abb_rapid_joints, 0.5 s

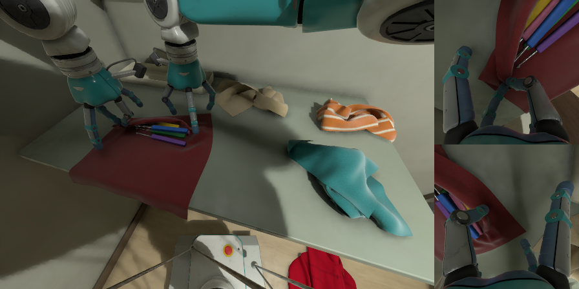R joints 68 -7 -60 43 56 -84 136, 471 69 805, 0 0 -100, 22 -98 0, 80, tips 0 -47 123, 92 0 112, 0 47 123, -96 0 108. L joints 93 47 -124 104 -91 41 -33, 414 236 807, 0 0 -100, -27 -96 0, 0, tips 0 7 121, 75 0 122, 0 -4 119, -76 0 122. Torso joints 469. Base. Head 0 52. Camera 152 0 1055, 61 0 -79, 0 -100 0
T_ROB_R: MoveAbsJ [68.3,-7.1,-59.9,42.8,55.7,-84.0,135.8], vmax, fine, tool0;
T_ROB_R: g_MoveTo 80.2;
T_ROB_R: Set_thumb [0.0,-46.9,123.1];
T_ROB_R: Set_index [92.0,0.0,112.2];
T_ROB_R: Set_middle [0.0,46.6,123.3];
T_ROB_R: Set_ring [-96.5,0.0,108.4];
T_ROB_L: MoveAbsJ [92.9,46.9,-124.4,104.2,-91.4,40.7,-33.0], vmax, fine, tool0;
T_ROB_L: g_MoveTo 0.0;
T_ROB_L: Set_thumb [0.0,7.4,120.6];
T_ROB_L: Set_index [75.2,0.0,121.7];
T_ROB_L: Set_middle [0.0,-4.0,119.2];
T_ROB_L: Set_ring [-75.7,0.0,121.8];
Set_torso [469.4];
Set_base [0.0,0.0,0.0];
Set_head [0.0,52.0];

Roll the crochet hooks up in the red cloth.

T_ROB_R: MoveAbsJ [67.8,-7.7,-60.1,41.6,55.2,-83.1,135.8], vmax, fine, tool0;
T_ROB_R: g_MoveTo 79.6;
T_ROB_R: Set_thumb [0.0,-46.5,123.1];
T_ROB_R: Set_index [95.8,0.0,108.3];
T_ROB_R: Set_middle [0.0,47.2,123.4];
T_ROB_R: Set_ring [-96.9,0.0,107.9];
T_ROB_L: Set_thumb [0.0,-13.8,103.3];
T_ROB_L: Set_index [74.8,0.0,121.8];
T_ROB_L: Set_middle [0.0,24.4,91.4];
T_ROB_L: Set_ring [-75.6,0.0,121.9];
Set_head [-0.1,52.0];
